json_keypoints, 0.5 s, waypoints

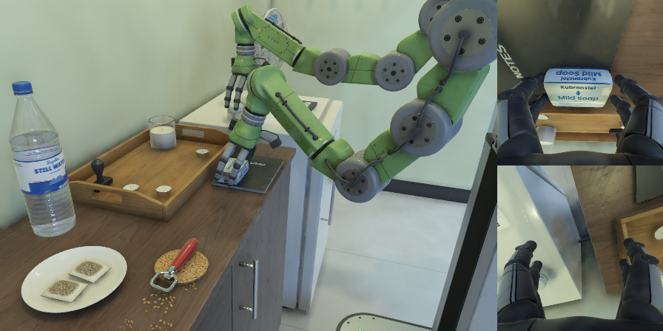R 627 -276 985, 0 0 -100, 29 96 0, 126, tips 18 -74 147, 18 74 147, -18 74 147, -18 -74 147. L 550 44 887, 34 -1 -94, 1 100 -1, 101, tips 18 58 147, 18 -58 146, -18 -58 146, -18 59 147. Camera 218 922 1334, 28 -86 -42, -95 -32 1
{"right": {"points": [626.7, -276.4, 1104.6, 605.8, -346.1, 984.4, 647.8, -206.1, 984.8], "thumb": [18.4, -73.8, 146.7], "index": [18.4, 73.6, 146.7], "middle": [-18.4, 73.6, 146.7], "ring": [-18.4, -73.6, 146.7]}, "left": {"points": [509.1, 45.7, 1000.3, 550.3, 104.7, 886.9, 548.9, -15.9, 887.7], "thumb": [18.5, 58.2, 146.8], "index": [18.4, -58.5, 146.5], "middle": [-18.4, -58.5, 146.4], "ring": [-18.4, 59.0, 146.7]}}

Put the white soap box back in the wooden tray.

{"right": {"points": [626.8, -276.3, 1104.5, 606.0, -346.0, 984.3, 648.0, -206.1, 984.7]}, "left": {"points": [509.2, 45.6, 1000.3, 550.2, 94.0, 887.0, 549.1, -5.2, 887.7], "thumb": [18.5, 47.3, 146.7], "index": [18.4, -40.4, 146.8], "middle": [-18.4, -39.3, 146.7], "ring": [-18.4, 41.8, 147.0]}}
